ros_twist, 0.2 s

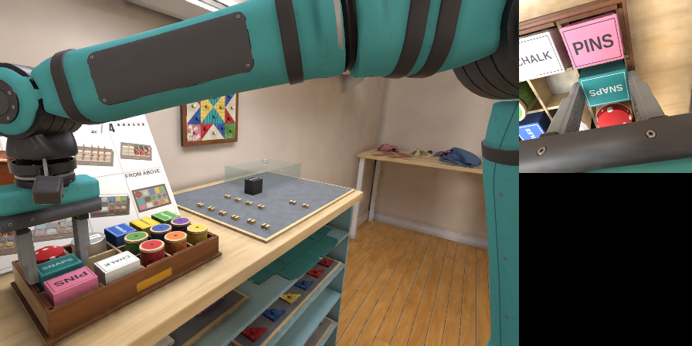R 731 97 910, 0 0 -100, 37 93 0, 49. Camera 365 355 1136, 27 -94 -22, -96 -28 4

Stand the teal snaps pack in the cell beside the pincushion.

twist: {linear: {x: 0.000, y: -0.002, z: -0.007}, angular: {x: 0.00, y: 0.00, z: 0.00}}
gripper: {position: 0.045}
